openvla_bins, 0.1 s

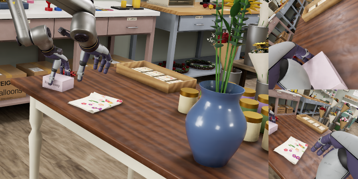R -158 -61 1575, -23 81 54, 52 -37 77, 89, tips 16 -2 137, 27 104 138, 6 105 138, -17 105 134. L -341 -46 2038, -9 95 31, -46 24 -86, 106, tips 16 13 136, 28 -115 137, 5 -115 138, -18 -116 134. Camera 626, 10 -95 -29

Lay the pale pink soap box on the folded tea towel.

128 128 128 128 128 128 216 128 128 128 128 128 128 128 128 128 128 128 128 128 128 128 128 128 128 254 128 123 129 127 132 128 128 132 128 129 133 128
